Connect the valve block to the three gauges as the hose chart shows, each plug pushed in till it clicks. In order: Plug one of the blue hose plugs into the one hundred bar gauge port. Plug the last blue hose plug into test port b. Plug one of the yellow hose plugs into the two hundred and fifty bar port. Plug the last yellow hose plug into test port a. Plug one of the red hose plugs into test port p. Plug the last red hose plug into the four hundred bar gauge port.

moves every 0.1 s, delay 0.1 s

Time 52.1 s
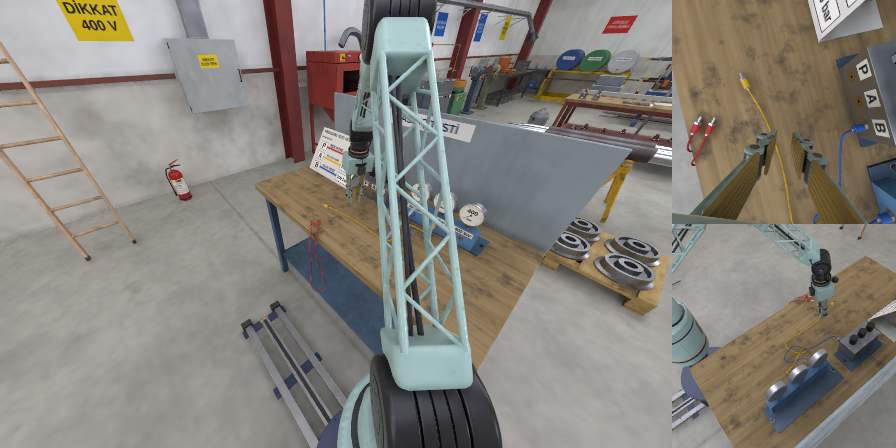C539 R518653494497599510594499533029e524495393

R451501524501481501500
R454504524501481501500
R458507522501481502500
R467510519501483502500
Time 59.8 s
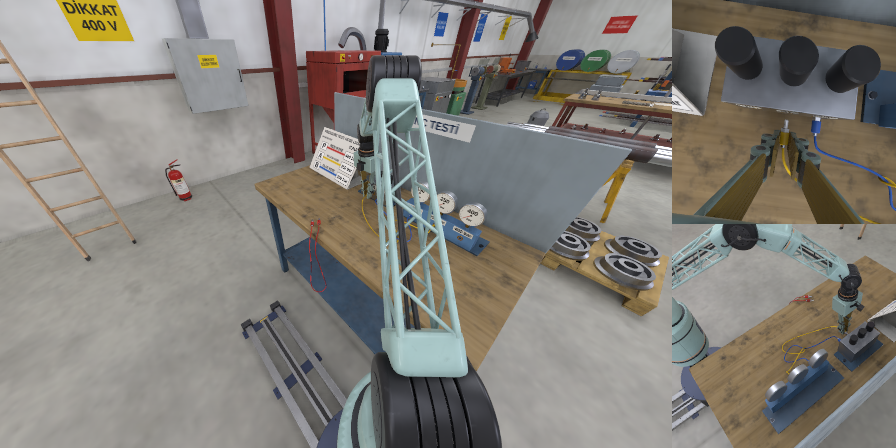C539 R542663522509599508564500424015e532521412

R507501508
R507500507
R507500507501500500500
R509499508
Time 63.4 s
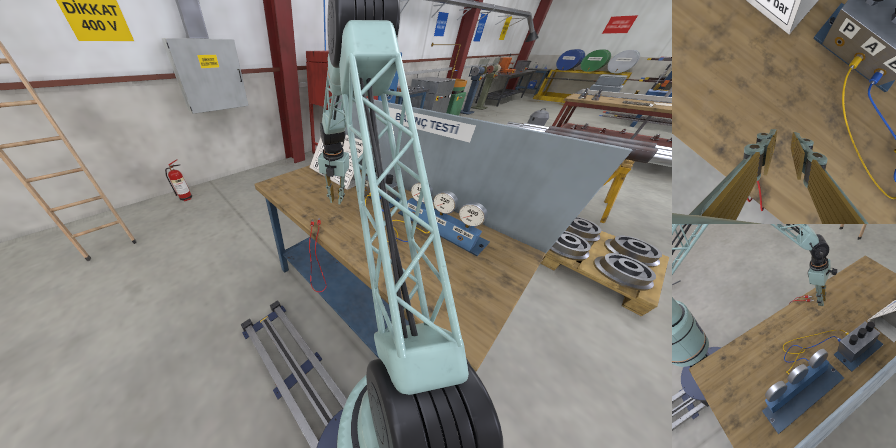C539 R495653491504599513595500469030e509495392

R457501470499486501500
R458504471499486501500
R463508475498488501500
R469510478498490501500
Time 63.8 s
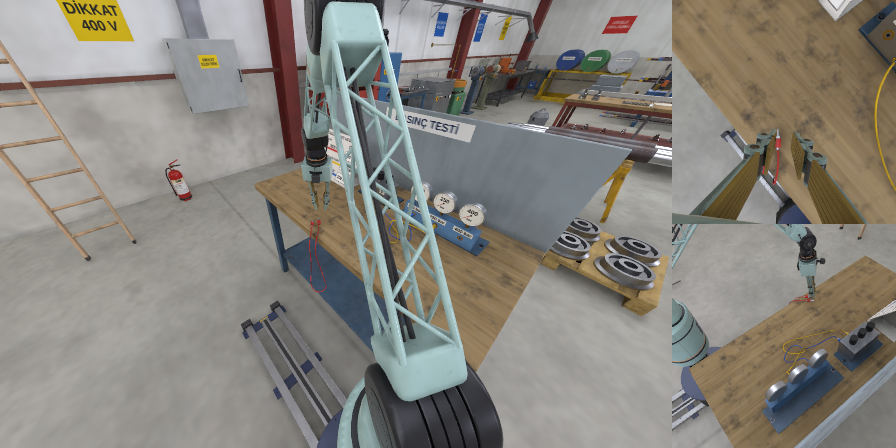C539 R477654478502599513599500489030e499490384

R479509484498493501500
R487506490499496502500
R494503496
R497502498499499501500
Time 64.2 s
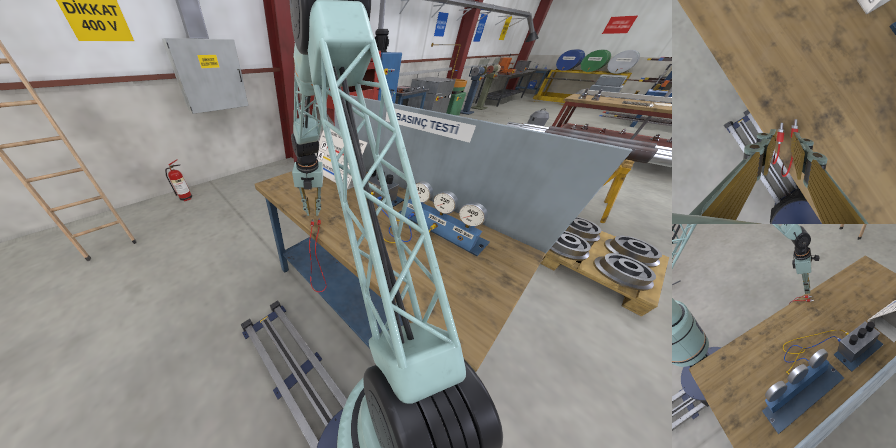C539 R469658472500599513600500498030e494490382

hold
R500500500
hold
hold
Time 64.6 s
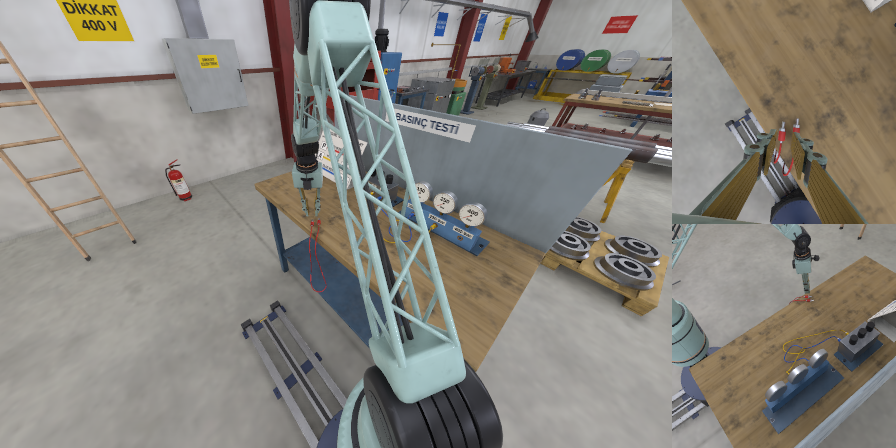C539 R468658472500599512600500499030e493490383

R499511498500500500495
R498522496500499500500
R497531496500498500500
R498531497
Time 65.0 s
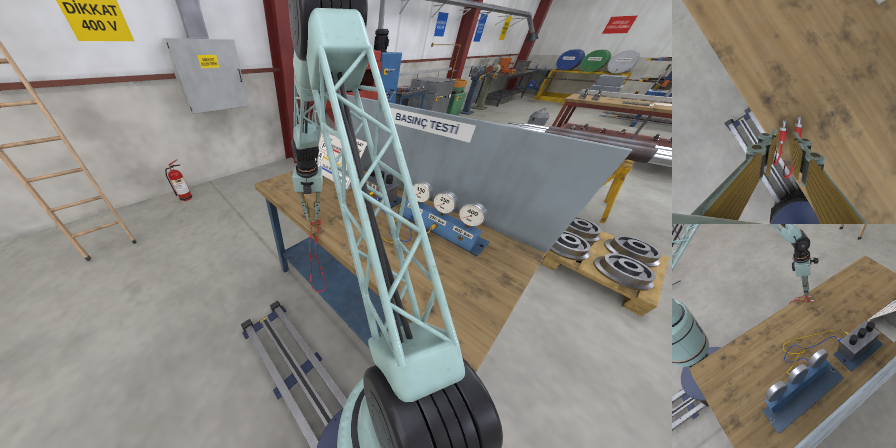C539 R468664471500599511600500500025e493492384

R499526498
R499518499
R500508499
R500502499
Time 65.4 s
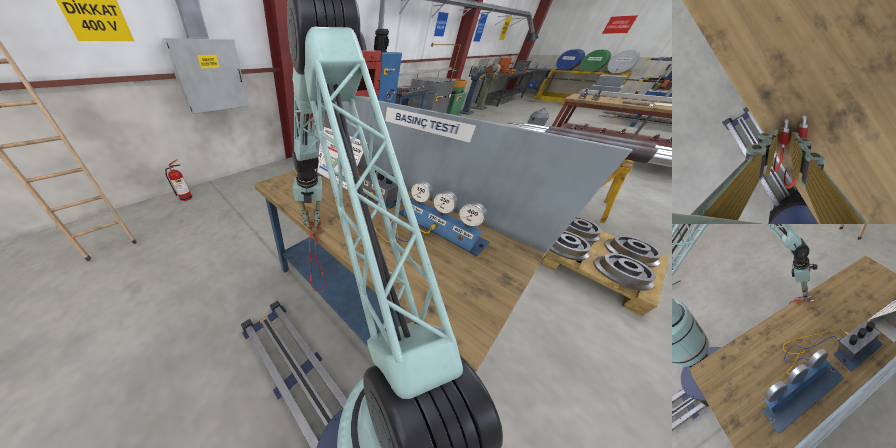C539 R467674470500599511600500501025e491498389

R500500499
R500500500500499500475
hold
R500500500
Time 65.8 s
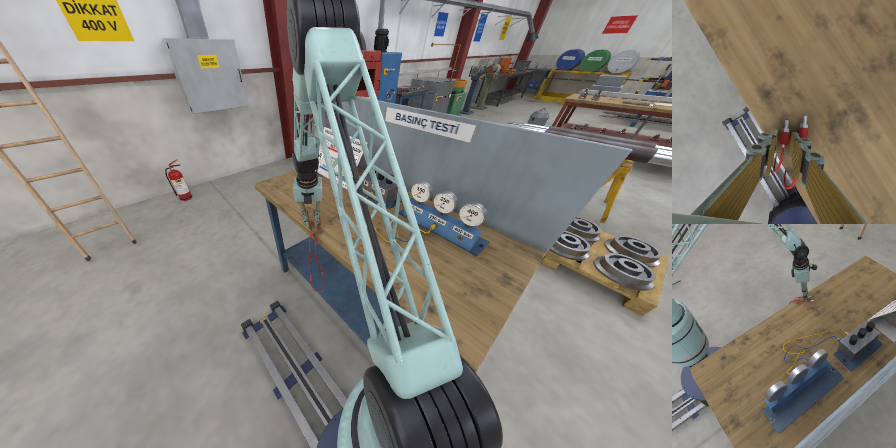C539 R467674470499599512600500502025e490498390

hold
hold
hold
R500498500
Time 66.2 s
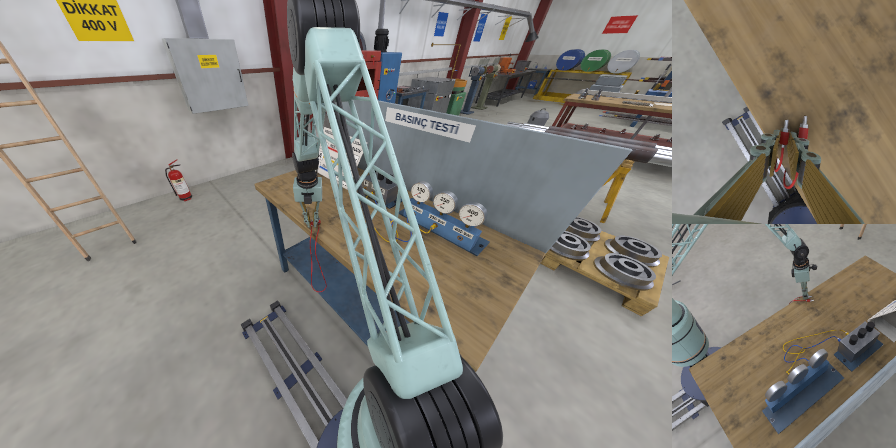C539 R467674470499599512600500502016e490498390

R501490500
R502480500
R502477500
R501481500
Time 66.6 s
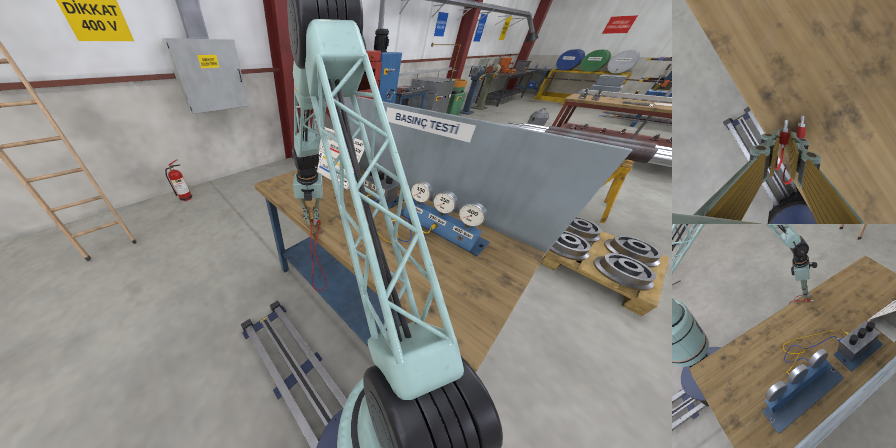C539 R468668470499599512600501502016e491495388

R501490500
R500496500
hold
hold
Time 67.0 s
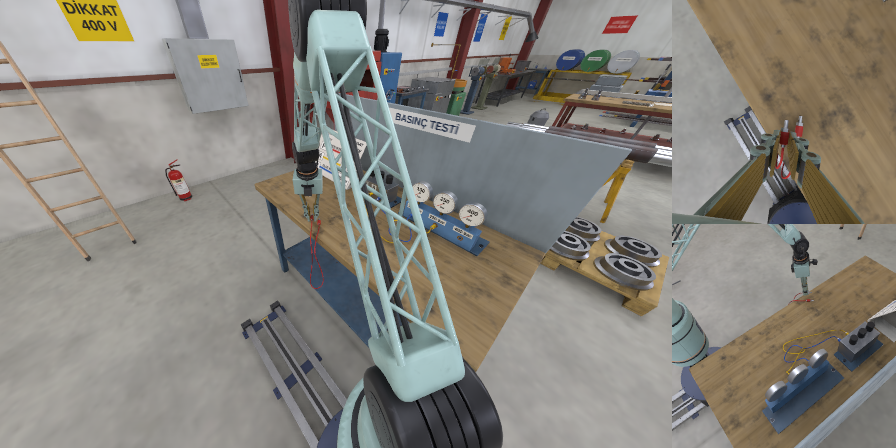C539 R468665470499599512600500502016e492492385

hold
hold
hold
hold
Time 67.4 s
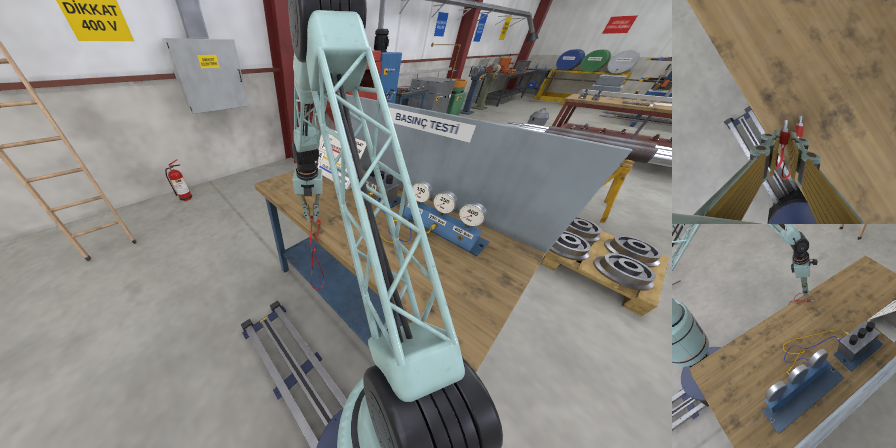C539 R468665470499599512600500502016e492493385

hold
hold
R501497514500503500500
R501495530500507500500
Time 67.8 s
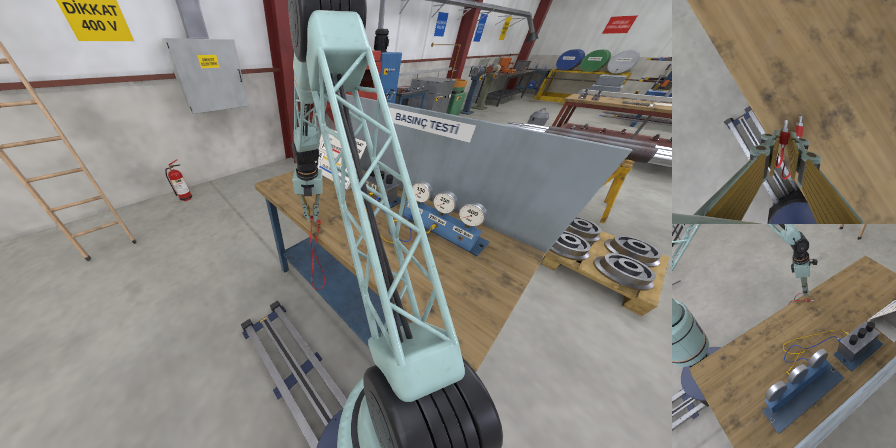C539 R468665471500599512600500501016e492493385

R502494543499509500500
R504493550500511500500
R508492553502513500500
R512493553503514500500
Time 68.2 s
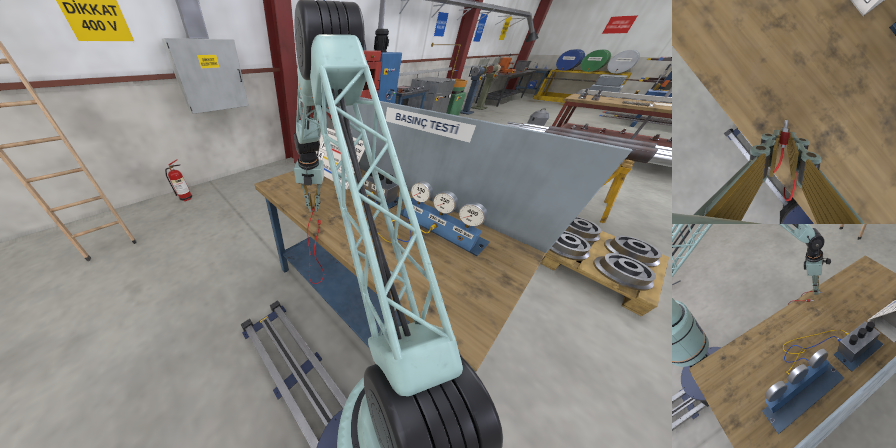C539 R469661489501600509599500486016e493500393

R520495550503515500500
R529497547503516500500
R539498541503517500500
R546498535503517500500
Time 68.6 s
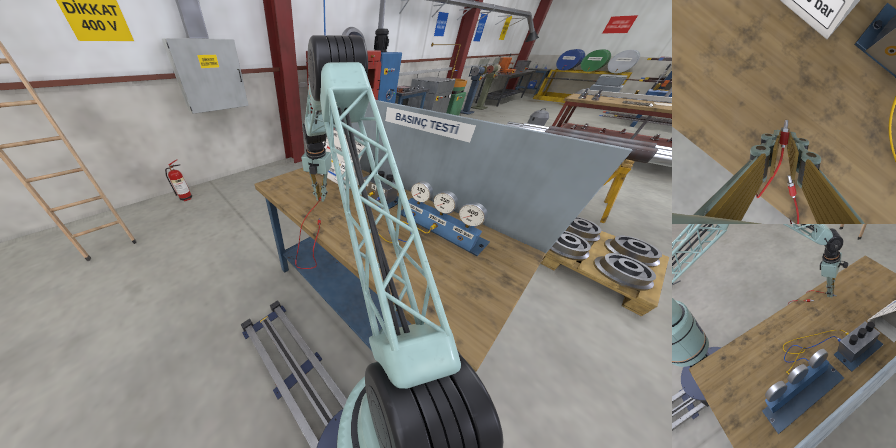C539 R479659510504600509593500464016e497512403

R552500528503516500500
R555502522502515499500
R554502519502515499500
R552502518501515499500
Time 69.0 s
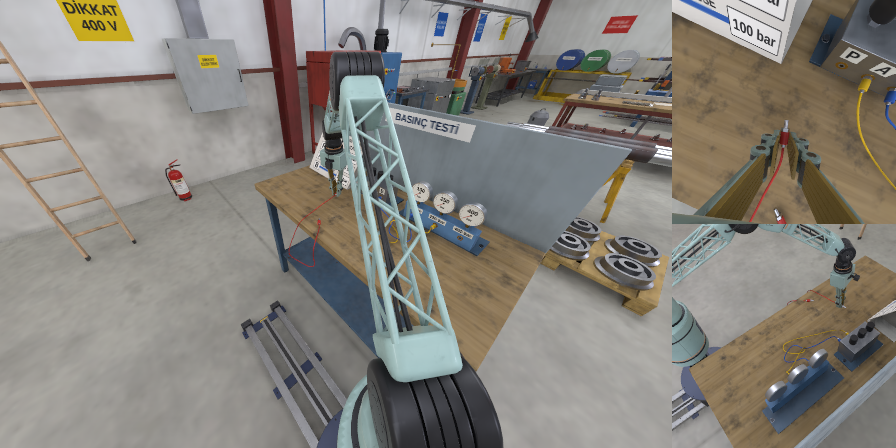C539 R501659521505599509582501443016e509519410

R549505517501514498500
R545507517501512498500
R539507517501510499500
R532507516501507499500
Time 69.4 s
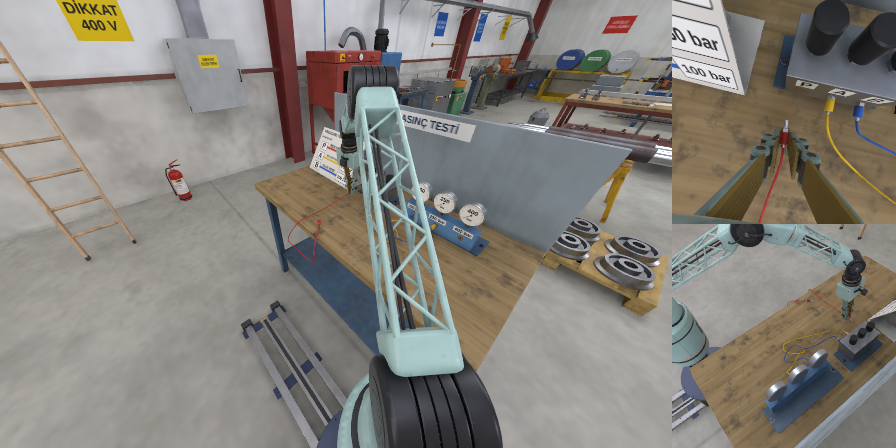C539 R521661529507599508569501428015e520525415

R523506512501504499500
R515504508501503499500
R508501504
R504500502
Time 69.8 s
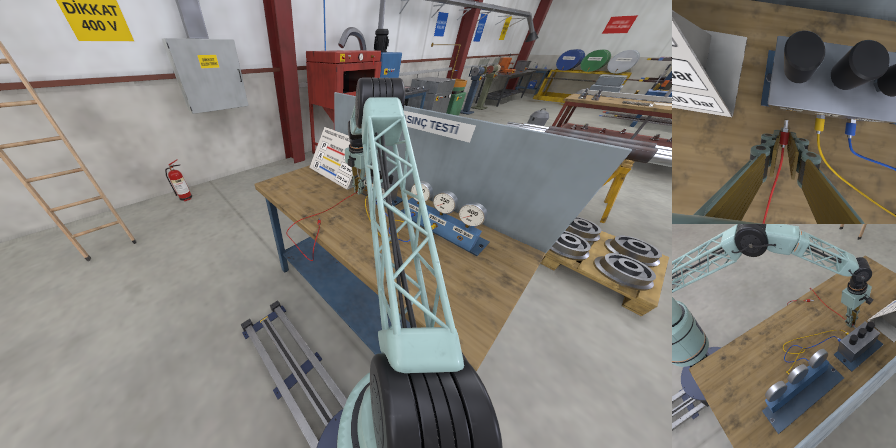C539 R531663533508599507564501423015e525532418

R501499501501500499500
R501500500
hold
R500500500
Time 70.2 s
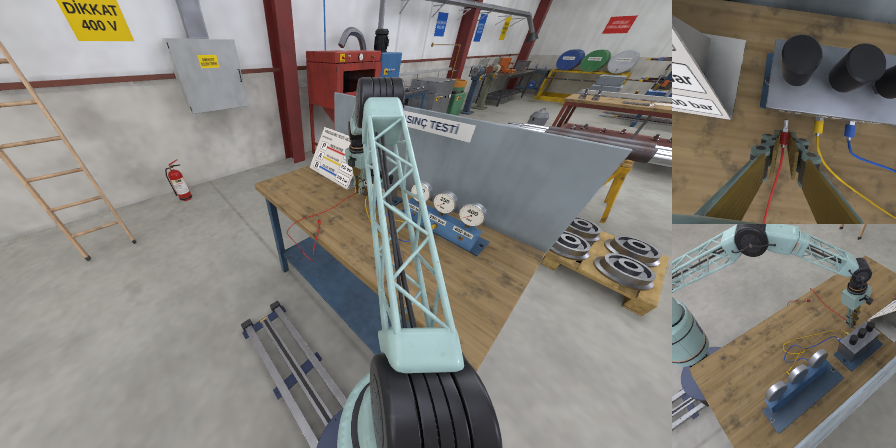C539 R531663533509599508564501423016e526532418

hold
hold
hold
hold
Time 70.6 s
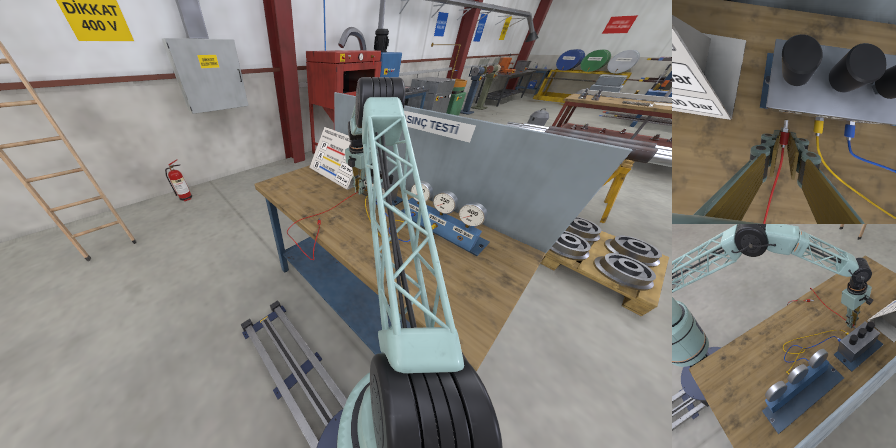C539 R531663533509599508564501423016e526532418

hold
R503500502
R506500504
R508501506
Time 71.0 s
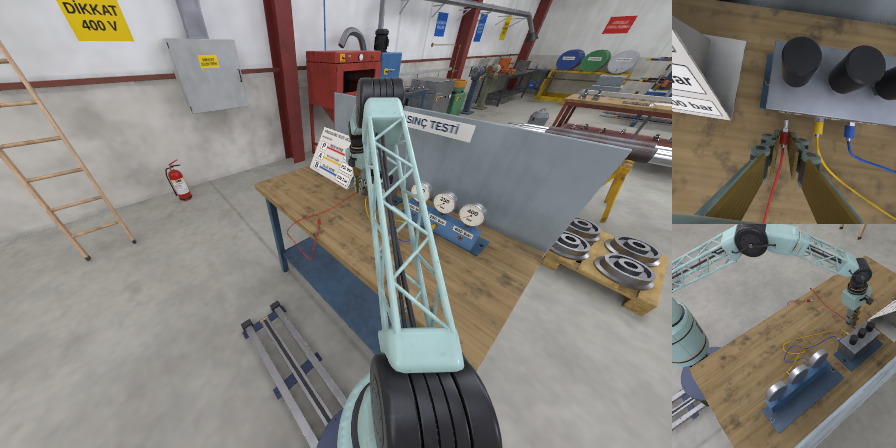C539 R532663534509599508564501423015e526532418

R508501507
R508501507
R508500507
R509500507
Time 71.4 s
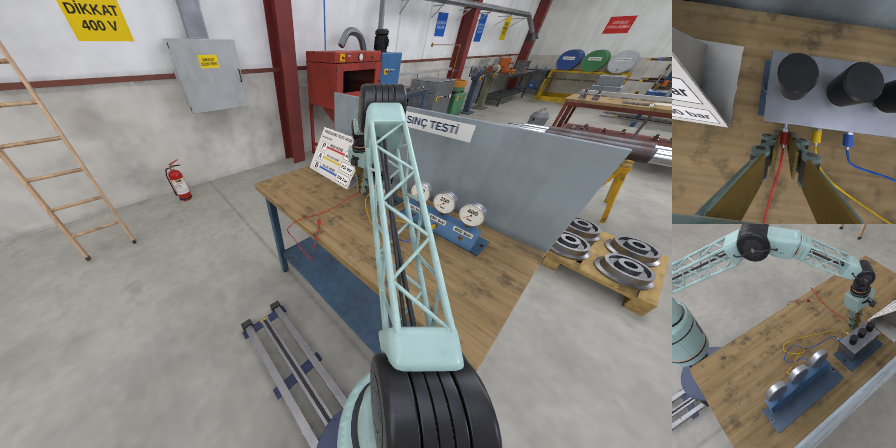C539 R535664536509599508564500423016e528536420

R508500507
R508500507
R507500507
R505500505
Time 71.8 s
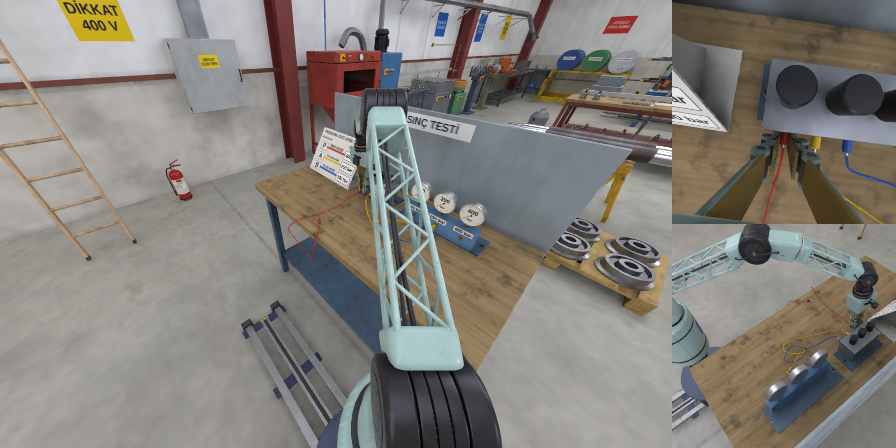C539 R537664538508599507564500423015e530538421

hold
R503499504
R500499502
R500499501
R500499500
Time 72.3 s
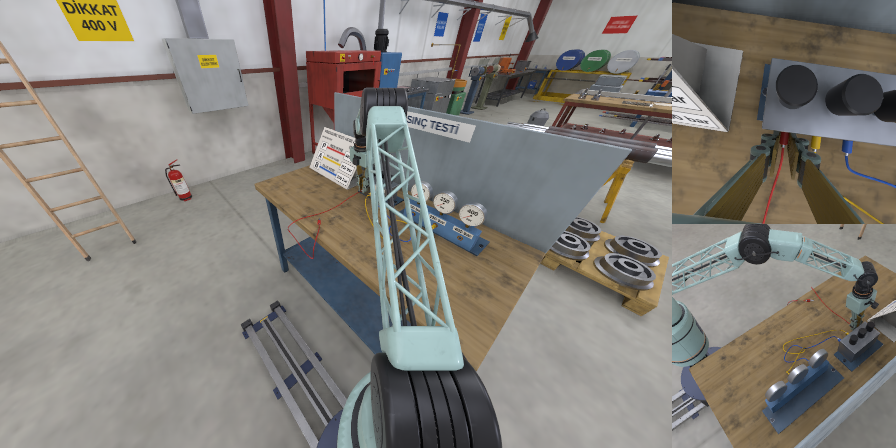C539 R537664538508599508564500423015e529538421

R500499500
hold
hold
R500499500500500499514
hold
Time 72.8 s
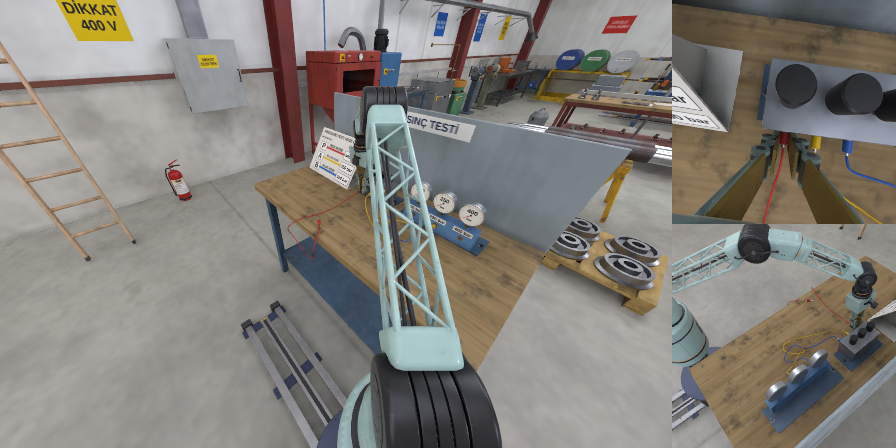C539 R537664538508599508564501423015e529537421

R500499500500500500500
hold
hold
hold
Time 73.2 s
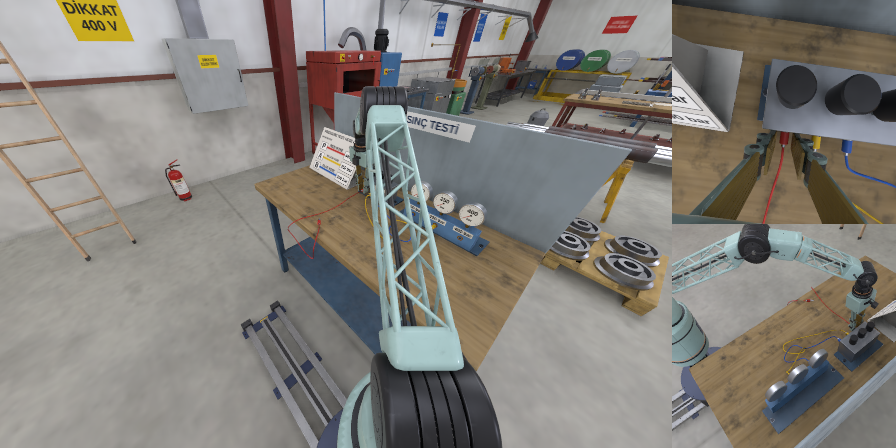C539 R537663538509599508564500423030e529537421

hold
hold
R494487495500499500500
R487475488500498500500
R475472477500493500500
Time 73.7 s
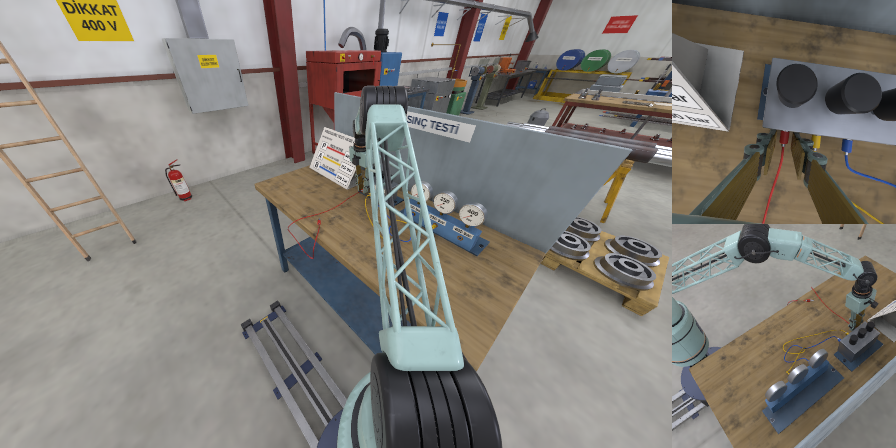C539 R536662537508599508565500424030e528536419

R467483468500487500500
R462492461499484499500
R461494458499483500500
R460498460498482500500
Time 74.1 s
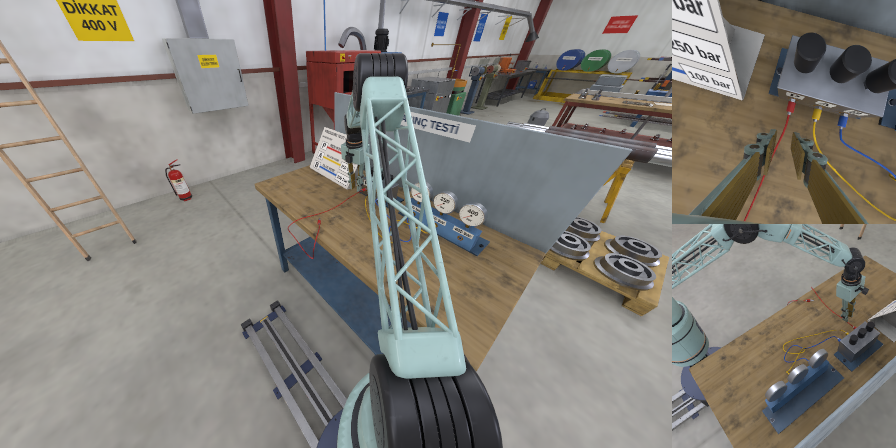C539 R523654525508599511576501435030e522517410

R461500460498482500500
R461499460498482501500
R462498459498483501500
R462497460498483501500
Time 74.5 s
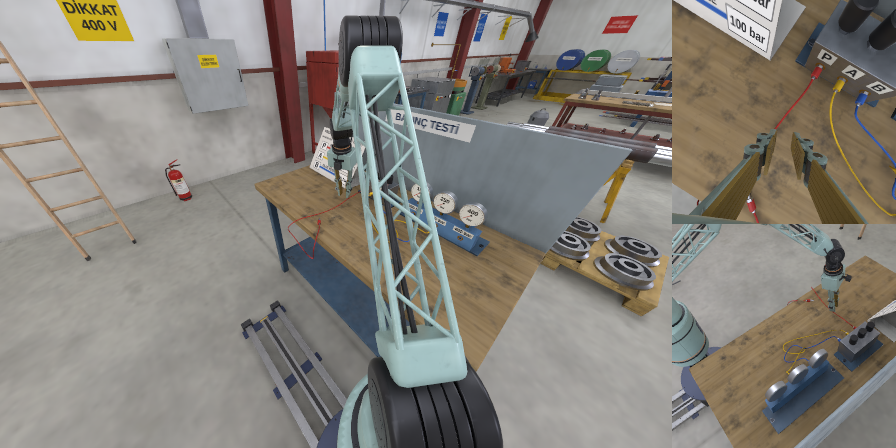C539 R506653507505599513591500458030e513503399

R460499461497483501500
R460500462497482501500
R460503463498483501500
R464507467498486501500
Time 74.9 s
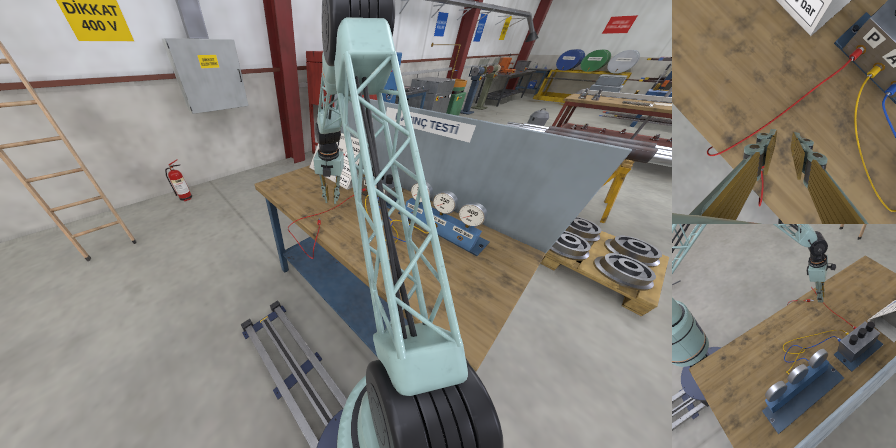C539 R489653490502599513599500483030e505494389

R470510472498489500500
R480511481498492501500
R488508488498495501500
R496505494
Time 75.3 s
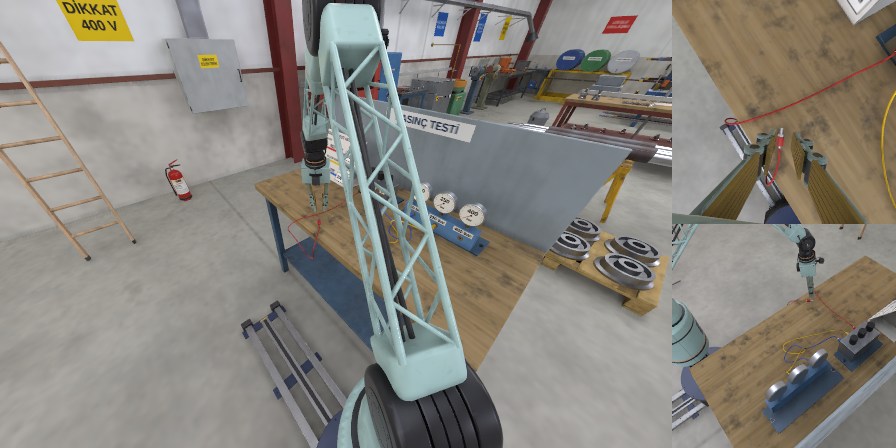C539 R476656478501599513600499501030e498490385

R498502497499499501500
hold
hold
hold
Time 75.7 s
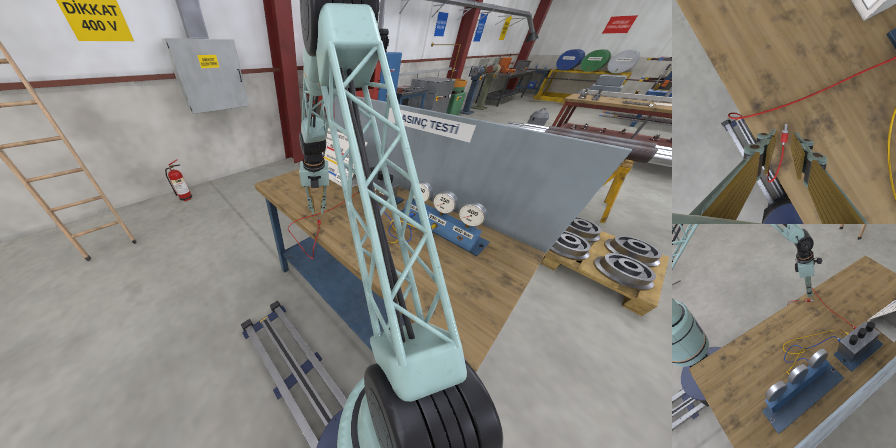C539 R475658476500599512600500503030e497490384

hold
hold
hold
R500500501
hold
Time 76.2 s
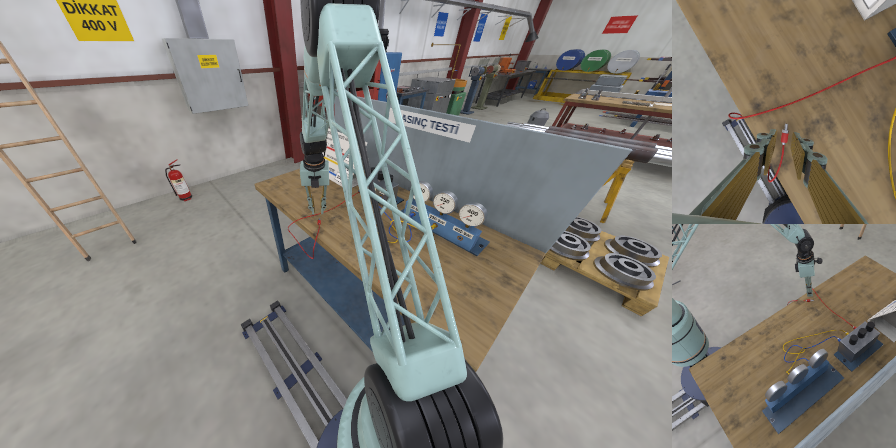C539 R475658476499599512600500503030e498490385

hold
hold
R501511497
R502522495
R502531494500501500500
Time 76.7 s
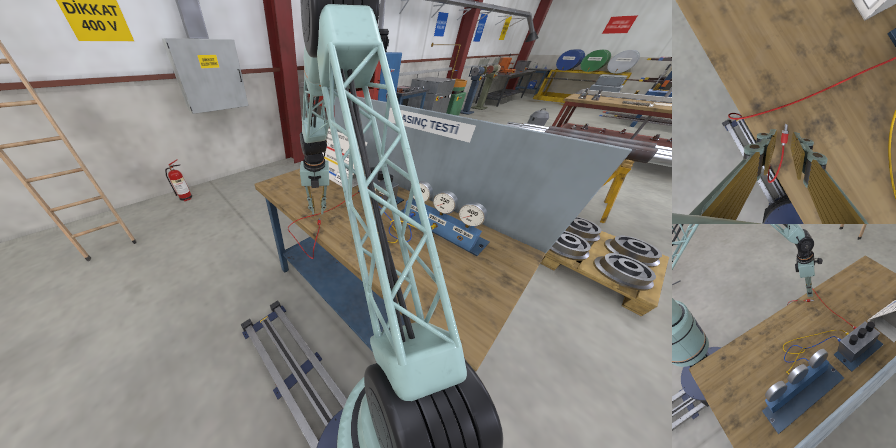C539 R475659476499599512600500503030e498491385

R502531493
R501526495
R501519498
R501510500
